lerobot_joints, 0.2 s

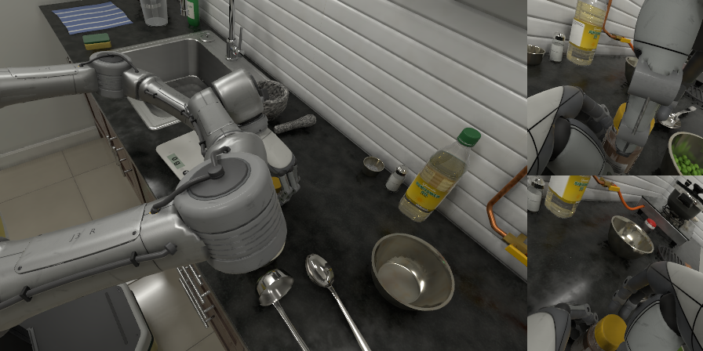R joints 103 50 -96 107 85 -103 146, 661 -206 104, 0 0 -100, 29 -96 0, 52, tips 13 17 134, 25 84 135, 7 85 135, -12 85 131. L joints 76 25 -70 83 95 -28 48, 659 -209 41, -44 -68 -59, -84 55 0, 36, tips 14 -23 134, 25 -74 135, 7 -76 135, -12 -73 131. Torso joints 580. Camera 317 -550 666, 44 50 -75, 81 -58 9
{"right_j1.pos": 102.6, "right_j2.pos": 50.3, "right_j3.pos": -95.8, "right_j4.pos": 106.7, "right_j5.pos": 85.0, "right_j6.pos": -102.6, "right_j7.pos": 146.1, "right_grip.pos": 50, "right_thumb_x.pos": 13.1, "right_thumb_y.pos": 16.9, "right_thumb_z.pos": 133.7, "right_index_x.pos": 25.1, "right_index_y.pos": 84.5, "right_index_z.pos": 135.1, "right_middle_x.pos": 6.9, "right_middle_y.pos": 85.0, "right_middle_z.pos": 134.9, "right_ring_x.pos": -11.7, "right_ring_y.pos": 85.0, "right_ring_z.pos": 131.1, "left_j1.pos": 75.9, "left_j2.pos": 24.9, "left_j3.pos": -70.3, "left_j4.pos": 83.2, "left_j5.pos": 95.1, "left_j6.pos": -28.2, "left_j7.pos": 47.9, "left_grip.pos": 35, "left_thumb_x.pos": 14.0, "left_thumb_y.pos": -22.7, "left_thumb_z.pos": 134.2, "left_index_x.pos": 24.6, "left_index_y.pos": -73.8, "left_index_z.pos": 135.2, "left_middle_x.pos": 6.7, "left_middle_y.pos": -76.3, "left_middle_z.pos": 135.3, "left_ring_x.pos": -11.6, "left_ring_y.pos": -73.4, "left_ring_z.pos": 131.1, "t1.pos": 579.6}

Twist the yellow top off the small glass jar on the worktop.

{"right_j1.pos": 102.6, "right_j2.pos": 50.3, "right_j3.pos": -95.8, "right_j4.pos": 106.7, "right_j5.pos": 84.9, "right_j6.pos": -102.5, "right_j7.pos": 146.2, "right_grip.pos": 50, "right_thumb_x.pos": 13.5, "right_thumb_y.pos": 16.4, "right_thumb_z.pos": 133.7, "right_index_x.pos": 24.4, "right_index_y.pos": 85.0, "right_index_z.pos": 135.4, "right_middle_x.pos": 6.9, "right_middle_y.pos": 85.7, "right_middle_z.pos": 134.8, "right_ring_x.pos": -11.7, "right_ring_y.pos": 85.0, "right_ring_z.pos": 131.1, "left_j1.pos": 76.3, "left_j2.pos": 25.1, "left_j3.pos": -71.1, "left_j4.pos": 83.3, "left_j5.pos": 95.7, "left_j6.pos": -27.6, "left_j7.pos": 47.9, "left_grip.pos": 20, "left_thumb_x.pos": 14.1, "left_thumb_y.pos": -28.1, "left_thumb_z.pos": 133.1, "left_index_x.pos": 24.7, "left_index_y.pos": -71.1, "left_index_z.pos": 134.3, "left_middle_x.pos": 6.7, "left_middle_y.pos": -73.5, "left_middle_z.pos": 134.4, "left_ring_x.pos": -11.6, "left_ring_y.pos": -73.1, "left_ring_z.pos": 131.1, "t1.pos": 580.1}
